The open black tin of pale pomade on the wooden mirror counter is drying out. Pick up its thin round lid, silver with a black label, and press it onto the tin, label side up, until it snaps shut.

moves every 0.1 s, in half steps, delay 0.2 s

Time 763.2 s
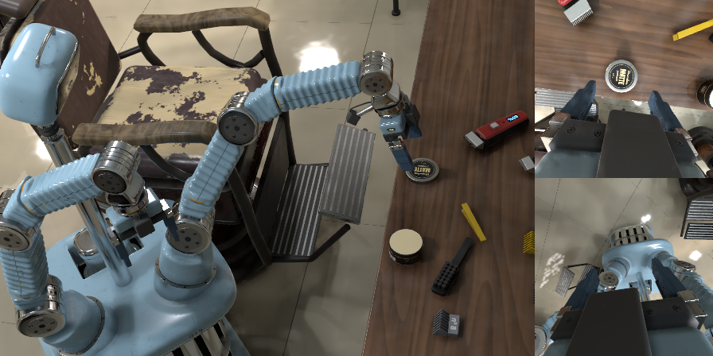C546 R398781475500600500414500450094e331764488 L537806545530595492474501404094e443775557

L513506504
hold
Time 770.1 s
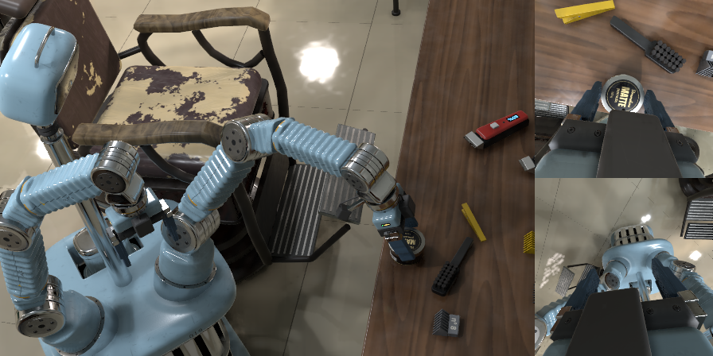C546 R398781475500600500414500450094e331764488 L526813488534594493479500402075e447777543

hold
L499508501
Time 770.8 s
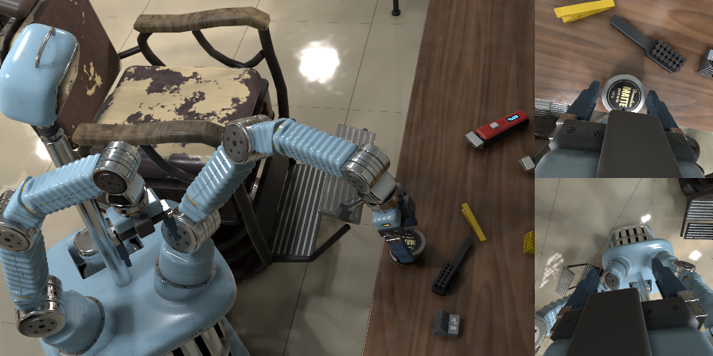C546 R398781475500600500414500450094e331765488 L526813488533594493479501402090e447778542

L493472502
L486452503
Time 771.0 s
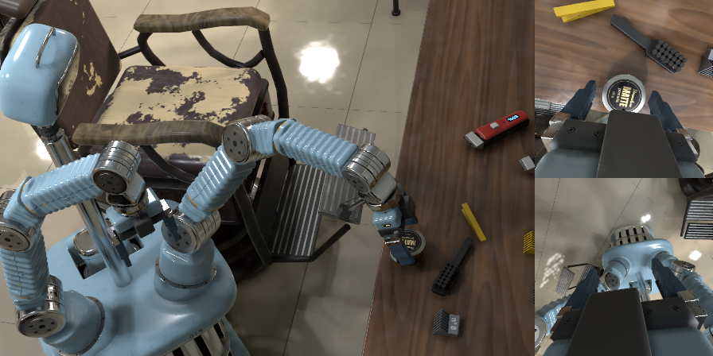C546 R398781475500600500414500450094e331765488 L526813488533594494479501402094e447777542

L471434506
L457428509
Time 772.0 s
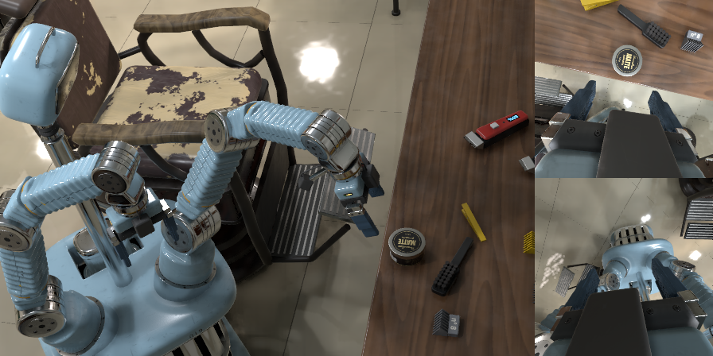C546 R398781475500600500414500450094e331765488 L509792492534594493479500402094e437771546

hold
hold
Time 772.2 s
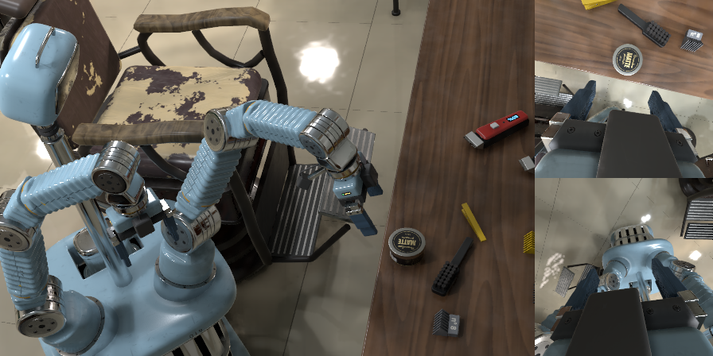C546 R398781475500600500414500450094e331765488 L509792492533594493479500402094e437771546

hold
hold
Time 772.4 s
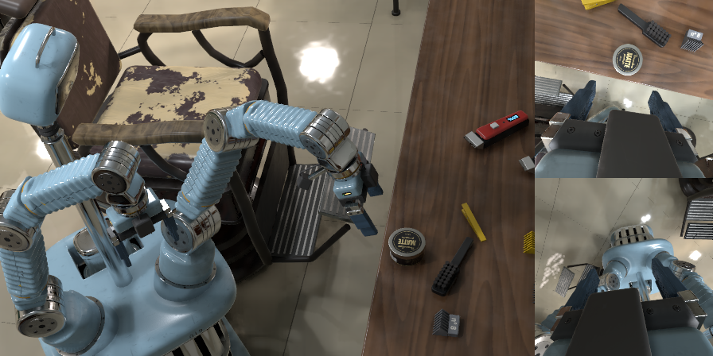C546 R398781475500600500414500450094e331765488 L509792492533594493479500402094e438771546

hold
hold
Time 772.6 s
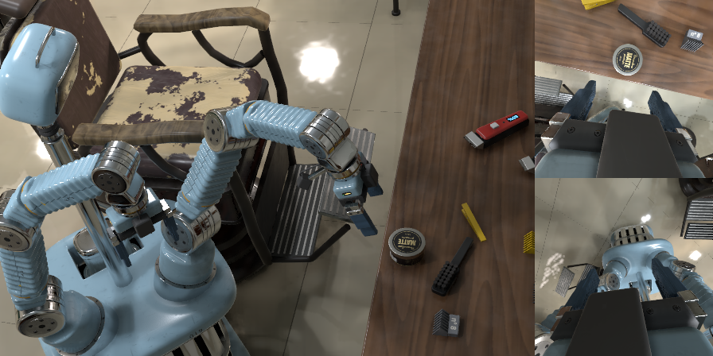C546 R398781475500600500414500450094e331765488 L509792492533594493479500402094e438771546

hold
hold
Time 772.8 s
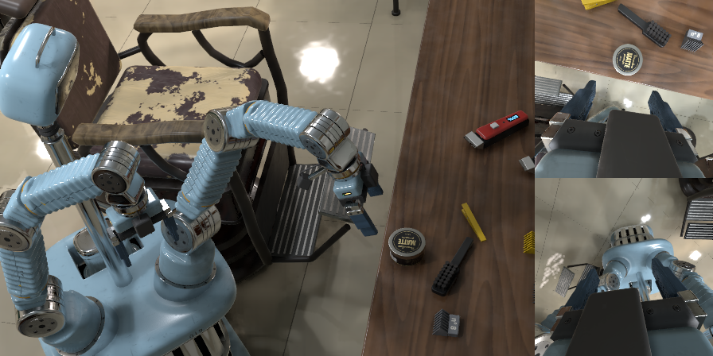C546 R398781475500600500414500450094e331765488 L509792492533594493479501402094e438771546

hold
hold
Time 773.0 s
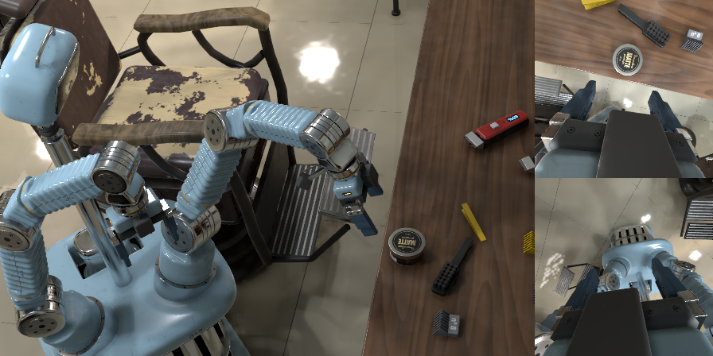C546 R398781475500600500414500450094e331765488 L509792492533594493479500402094e438771546

done
